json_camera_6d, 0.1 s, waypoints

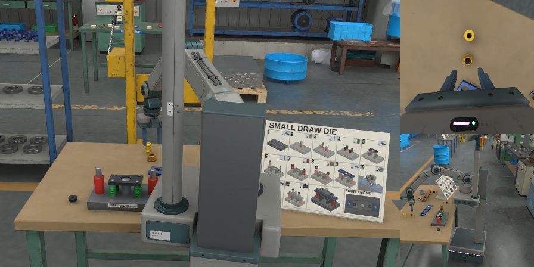R -199 33 1852, -5 92 40, 91 -12 40, 50. Base. Camera 809, 3 -93 -37
{"arm": {"position": [-0.199, 0.033, 1.852], "rotation": [-0.413, -0.380, 0.828, 0.909, -0.124, 0.397], "gripper": 0.050}, "base": [0.000, 0.000, 0.000]}

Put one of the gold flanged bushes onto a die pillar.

{"arm": {"position": [-0.202, 0.051, 1.870], "rotation": [-0.397, -0.356, 0.846, 0.917, -0.116, 0.381], "gripper": 0.050}, "base": [0.000, 0.000, 0.000]}
